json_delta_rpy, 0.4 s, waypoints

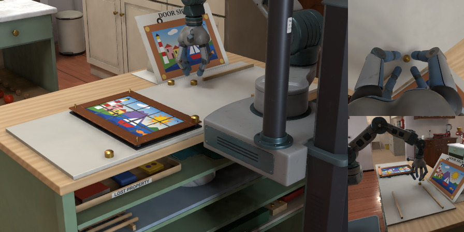R 606 -181 872, -1 1 -100, 100 -6 -1, 42, tips 0 -31 157, 31 0 157, 0 31 157, -30 0 157. Base. Camera -838 1086 1493, 72 -58 -38, -64 -77 -2

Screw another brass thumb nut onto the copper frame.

{"arm": {"position": {"x": 8.7, "y": -7.6, "z": -12.5}, "rotation": {"roll": -0.2, "pitch": -0.6, "yaw": 3.6}, "grip": 0.27, "thumb": {"thumb_x": 0.0, "thumb_y": -1.0, "thumb_z": 0.2}, "index": {"index_x": 0.1, "index_y": 0.0, "index_z": 0.0}, "middle": {"middle_x": 0.0, "middle_y": 1.0, "middle_z": 0.0}, "ring": {"ring_x": -0.5, "ring_y": 0.0, "ring_z": -0.1}}}
